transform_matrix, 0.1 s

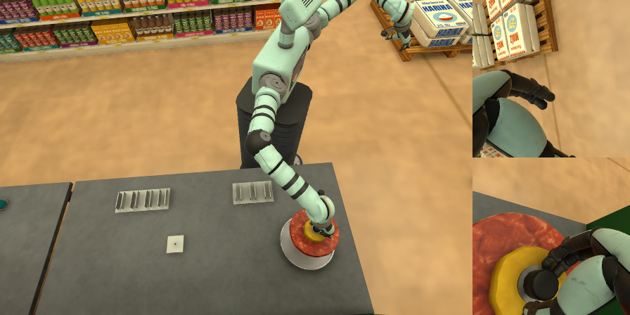R 404 -604 1058, -33 4 -94, 94 -11 -34, 38, tips 13 14 105, 20 65 105, 5 65 105. L 437 343 1239, -28 53 -80, -93 6 36, 75, tips 13 4 104, 20 -83 106, 5 -83 105. Base. Camera 303 -954 2051, -28 43 -86, 89 46 -6
right matrix: 0.115 0.936 -0.334 0.404 0.993 -0.107 0.041 -0.604 0.003 -0.337 -0.942 1.058; gripper: 0.038; thumb: 0.013 0.014 0.105; index: 0.020 0.065 0.105; middle: 0.005 0.065 0.105
left matrix: -0.239 -0.930 -0.279 0.437 -0.844 0.057 0.533 0.343 -0.480 0.362 -0.799 1.239; gripper: 0.075; thumb: 0.013 0.004 0.104; index: 0.020 -0.083 0.106; middle: 0.005 -0.083 0.105
base: 0.000 0.000 0.000

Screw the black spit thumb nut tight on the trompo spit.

right matrix: 0.115 0.936 -0.334 0.405 0.993 -0.107 0.041 -0.604 0.003 -0.336 -0.942 1.058; gripper: 0.041; thumb: 0.013 0.013 0.105; index: 0.020 0.067 0.105; middle: 0.005 0.066 0.105
left matrix: -0.239 -0.930 -0.279 0.438 -0.845 0.057 0.532 0.343 -0.479 0.363 -0.799 1.239; thumb: 0.012 0.005 0.105
